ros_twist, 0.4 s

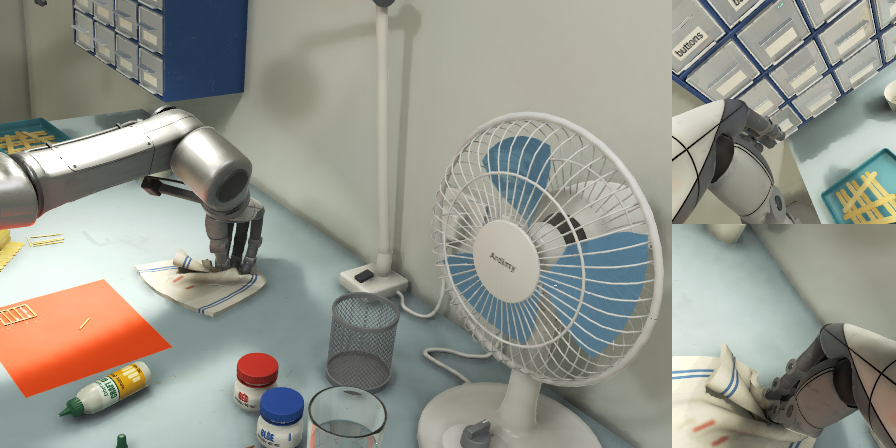R 731 -471 20, 2 2 -100, 79 61 3, 0, tips 16 38 135, 26 53 135, 9 54 136, -11 51 132. L 647 190 270, 0 0 -100, -100 0 0, 104, tips 9 10 133, 25 -112 135, 7 -113 135, -11 -113 131. Camera 175 -1361 618, 58 68 -44, 79 -61 9

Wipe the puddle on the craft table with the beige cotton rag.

right_twist: {linear: {x: 0.001, y: -0.010, z: 0.002}, angular: {x: 0.00, y: 0.00, z: 0.00}}
right_gripper: {position: 0.000}
right_thumb: {thumb_x: 0.000, thumb_y: 0.000, thumb_z: 0.000}
right_index: {index_x: 0.000, index_y: 0.000, index_z: 0.000}
right_middle: {middle_x: 0.000, middle_y: 0.000, middle_z: 0.000}
right_ring: {ring_x: 0.000, ring_y: 0.000, ring_z: 0.000}
left_twist: {linear: {x: 0.000, y: 0.000, z: 0.000}, angular: {x: 0.00, y: 0.00, z: 0.00}}
left_gripper: {position: 0.104}
left_thumb: {thumb_x: 0.000, thumb_y: 0.000, thumb_z: 0.000}
left_index: {index_x: 0.000, index_y: 0.000, index_z: 0.000}
left_middle: {middle_x: 0.000, middle_y: 0.000, middle_z: 0.000}
left_ring: {ring_x: 0.000, ring_y: 0.000, ring_z: 0.000}
